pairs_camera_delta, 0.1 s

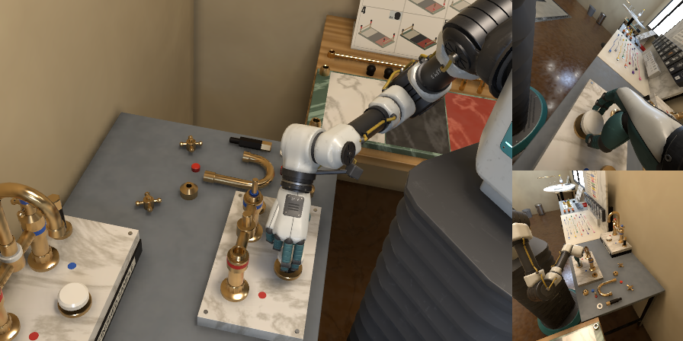R 69 165 1084, -9 74 67, -18 65 -74, 45, tips 14 13 124, 24 73 125, 6 73 125, -10 43 56, -22 42 51. Base. Camera 938, 8 -72 -69

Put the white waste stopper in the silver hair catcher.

position x=-1 y=+1 z=+0 grip=-15 thumb thumb_x=+1 thumb_y=+16 thumb_z=-2 index index_x=-1 index_y=-8 index_z=-2 middle middle_x=+0 middle_y=-7 middle_z=-2 ring ring_x=+0 ring_y=-1 ring_z=+0 little little_x=+0 little_y=+0 little_z=+0 | base forward=+0 left=+0 turn_left=+0.0
